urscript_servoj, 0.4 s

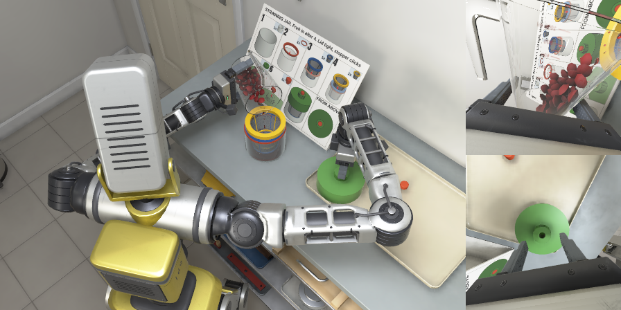R joints -46 98 49 108 96 -91 -64, 372 -414 113, 0 0 -100, -100 3 0, 64. L joints 48 10 -53 97 0 -35 129, 572 -105 213, 78 -62 1, 4 3 -100, 100. Torso joints 423. Base. Camera -415 -371 1229, 55 20 -81, 24 -97 -7
servoj([-0.8096, 1.7171, 0.8565, 1.8876, 1.6799, -1.5801, -1.1158]) # right
rq_move(106) # right
servoj([0.8388, 0.1664, -0.9314, 1.7012, -0.0034, -0.6125, 2.2457]) # left
rq_move(23) # left
set_torso([0.423])
set_base([0.000, 0.000, 0.0000])

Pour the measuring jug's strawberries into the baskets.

servoj([-0.8090, 1.7161, 0.8567, 1.8888, 1.6794, -1.5807, -1.1153]) # right
servoj([0.8350, 0.1653, -0.9296, 1.7054, -0.0157, -0.6079, 2.2421]) # left
rq_move(58) # left
set_base([0.000, 0.000, -0.0004])
